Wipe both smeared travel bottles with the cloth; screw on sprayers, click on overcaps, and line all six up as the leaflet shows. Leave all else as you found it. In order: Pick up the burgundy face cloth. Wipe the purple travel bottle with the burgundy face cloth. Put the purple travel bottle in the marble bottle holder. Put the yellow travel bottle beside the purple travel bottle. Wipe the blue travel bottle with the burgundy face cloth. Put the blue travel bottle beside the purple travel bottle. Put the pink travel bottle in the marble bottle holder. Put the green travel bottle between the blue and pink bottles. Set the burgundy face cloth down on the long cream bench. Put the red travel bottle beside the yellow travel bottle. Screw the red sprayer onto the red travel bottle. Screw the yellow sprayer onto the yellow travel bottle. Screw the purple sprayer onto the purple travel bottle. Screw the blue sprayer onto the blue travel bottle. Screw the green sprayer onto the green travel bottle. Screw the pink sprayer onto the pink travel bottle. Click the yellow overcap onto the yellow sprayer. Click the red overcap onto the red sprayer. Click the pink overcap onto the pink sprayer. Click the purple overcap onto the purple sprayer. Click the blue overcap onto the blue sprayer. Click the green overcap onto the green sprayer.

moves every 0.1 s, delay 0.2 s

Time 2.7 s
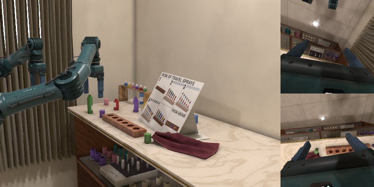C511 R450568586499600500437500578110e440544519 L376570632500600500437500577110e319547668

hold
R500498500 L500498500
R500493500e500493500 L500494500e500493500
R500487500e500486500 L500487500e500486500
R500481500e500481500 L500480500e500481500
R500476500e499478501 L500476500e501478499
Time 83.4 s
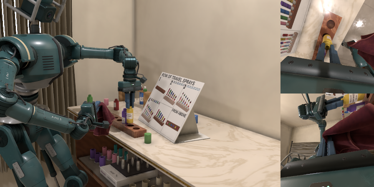C511 R454579596524474594507597525005e384557512 L488594630499600498422498437015e472532704

L500514500
L499515500
L498516502
hold
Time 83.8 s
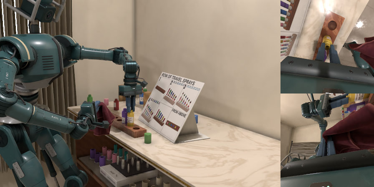C511 R454579596524474594507597525005e384557512 L489598630500600497422498437015e472535705

hold
L500500500
hold
hold
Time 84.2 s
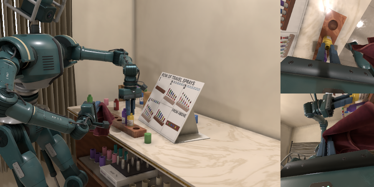C511 R454579596524474594507597525005e384557512 L488602630499600497422498437015e472537705

hold
hold
L500500500500499500517
hold
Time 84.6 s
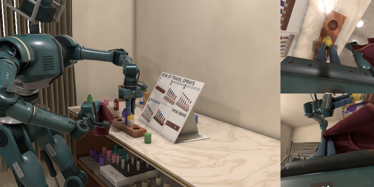C511 R454579596524474594507597525005e384557512 L488602630499600498422498437015e472536704

hold
hold
hold
hold
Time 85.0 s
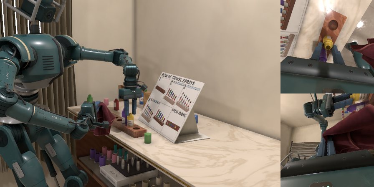C511 R454579596524474594507597525005e384557512 L488602630499600498423498436032e472537705

hold
hold
hold
hold
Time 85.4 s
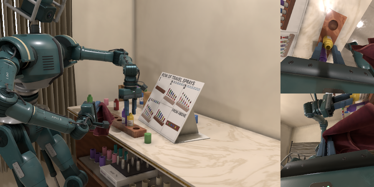C511 R454579596524474594507597525005e384557512 L488602630499600498423498436032e472537704

hold
hold
hold
hold
hold
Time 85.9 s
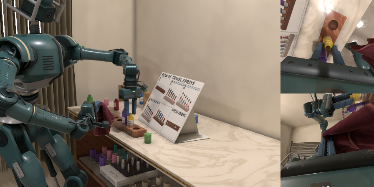C511 R454579596524474594507597525005e384557512 L488602630499600498423498436032e472537704

hold
hold
hold
hold
hold
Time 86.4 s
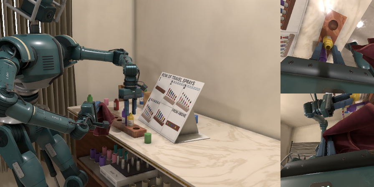C511 R454579596524474594507597525005e384557512 L488602630499600498423498436032e472537704

L500481503500498500500
L501462510501494500508
L503453526501486500500e496475525
L504458543500478501500
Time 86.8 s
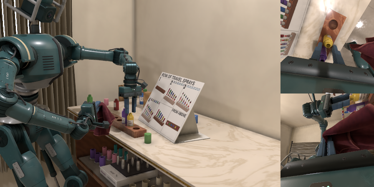C511 R454579596524474594507597525005e384557512 L488596631499600498424498435033e472535705

L505473558500474501500
L506488567501473501500
L507497571501473501500
L507499571501474501500e467497552
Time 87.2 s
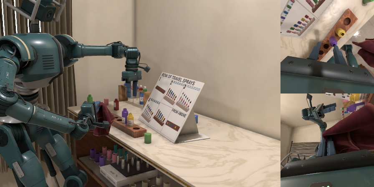C511 R454579596524474594507597525005e384557512 L490582650500600498448498414040e468527720

L507500571501474501500e464496547
L508500571500474501500
L507500571500474501500
L507500571501473501500
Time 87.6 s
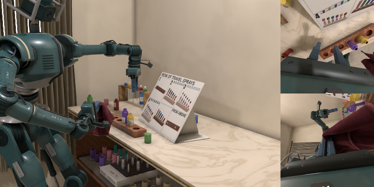C511 R454579596524474594507597525005e384557512 L493581680500600498484498401040e454526742

L508500570501474500500
L508500571501474500500
L507499571501474500500
L507499572501473500500
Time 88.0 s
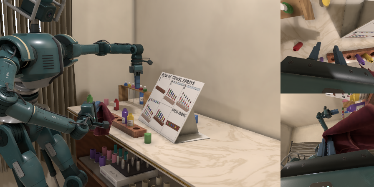C511 R454579596524474594507597525005e384557512 L496581710500600498523498403040e438526756

L507500570500474500500
L508500570500474500500
L508500570501474500500
L507501570501474500500
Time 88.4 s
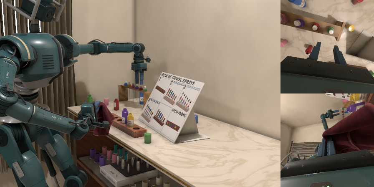C511 R454579596524474594507597525005e384557512 L498581740500600499558499419040e427526762

L507507569501474500500
L507514564500475500500
L506524547500478500500
L504530528501483500500
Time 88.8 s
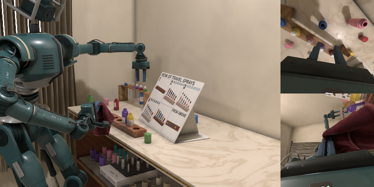C511 R454579596524474594507597525005e384557512 L501583769500600499584500446040e425526762

L503522511501490500500
L502509503
hold
hold
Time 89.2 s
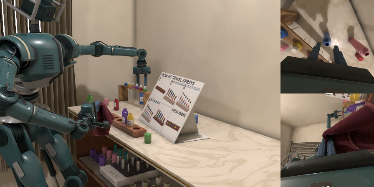C511 R454579596524474594507597525005e384557512 L502592780500600499594500465040e430528760

hold
hold
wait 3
L499509499
L498517498
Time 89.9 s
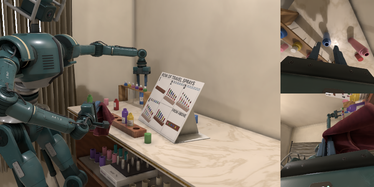C511 R454579596524474594507597525005e384557512 L502592779500600500594500465040e430528760

L498518498
L499514499
L499508500
hold
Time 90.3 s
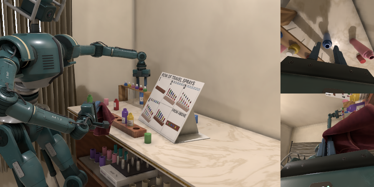C511 R454579596524474594507597525005e384557512 L501597779500600500594500465040e430529760

L500500500
L500500500500500500460
hold
hold
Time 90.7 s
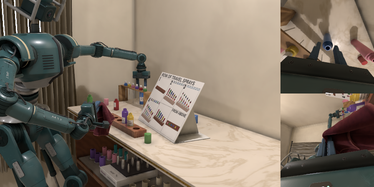C511 R454579596524474594507597525005e384557512 L501599779500600500594500465040e430529760

hold
hold
hold
hold
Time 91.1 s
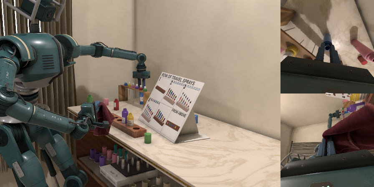C511 R454579596524474594507597525005e384557512 L501599779500600500594500465016e430529760

hold
L500481500500497500500
L500459500500492500500
L500440500500483500500
L499434498500475500500
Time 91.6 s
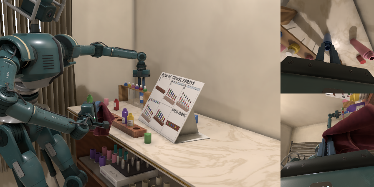C511 R454579597524474594507597525005e384557512 L501594779500600500595500468016e429529760

L497431492499470501500
L494435482499469501500
L490449464499469501500
L485465446499469501500
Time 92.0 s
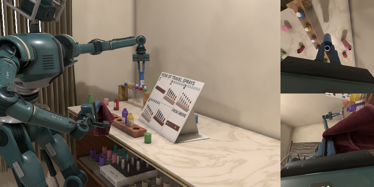C511 R454579596524474594507597525005e384557512 L501567777500600500600500503016e428525761

L482482435499469501500
L481494431499469501500
L481500429498469501500
L481501428498469501500
